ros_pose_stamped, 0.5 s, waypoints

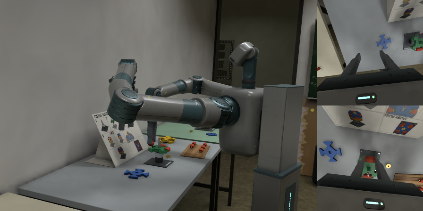R 535 135 119, 0 0 -100, 35 -94 0, 39. L 400 444 263, 0 0 -100, 34 -94 0, 75. Base. Camera -627 1360 540, 67 -73 -13, -73 -68 4
right_pose: {position: {x: 0.5352, y: 0.1351, z: 0.1194}, orientation: {x: -0.984, y: -0.177, z: -0.002, w: 0.000}}
right_gripper: {position: 0.0390}
left_pose: {position: {x: 0.4003, y: 0.4443, z: 0.2629}, orientation: {x: 0.985, y: 0.175, z: 0.000, w: 0.001}}
left_gripper: {position: 0.0746}
base: {forward: 0.0000, left: 0.0000, turn_left: 0.000}

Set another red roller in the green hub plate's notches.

right_pose: {position: {x: 0.5350, y: 0.1348, z: 0.1032}, orientation: {x: -0.984, y: -0.177, z: 0.002, w: -0.002}}
right_gripper: {position: 0.0291}
left_pose: {position: {x: 0.3999, y: 0.4444, z: 0.2626}, orientation: {x: 0.984, y: 0.179, z: 0.001, w: 0.000}}
base: {forward: -0.0002, left: 0.0001, turn_left: 0.000}
